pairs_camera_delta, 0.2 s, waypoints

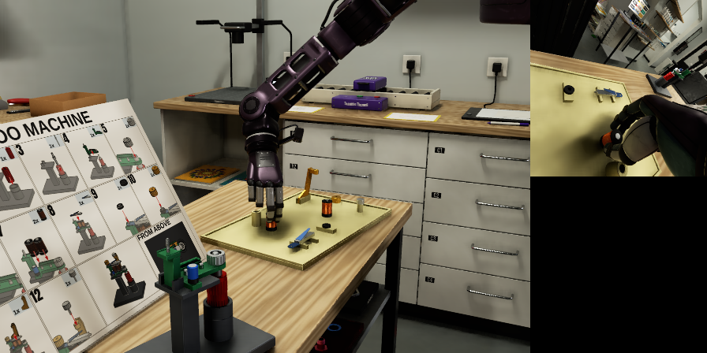R 13 70 1101, 0 96 27, 12 27 -96, 19, tips 13 23 104, 20 54 105, 5 55 105, -8 34 56, -18 33 50. Base. Camera 402, 0 -96 -27

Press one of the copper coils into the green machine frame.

position x=+0 y=+0 z=+0 grip=-6 thumb thumb_x=-1 thumb_y=+3 thumb_z=+0 index index_x=+0 index_y=-4 index_z=+0 middle middle_x=+0 middle_y=-4 middle_z=+0 ring ring_x=+0 ring_y=+0 ring_z=+0 little little_x=+0 little_y=+0 little_z=-1 | base forward=+0 left=+0 turn_left=+0.0
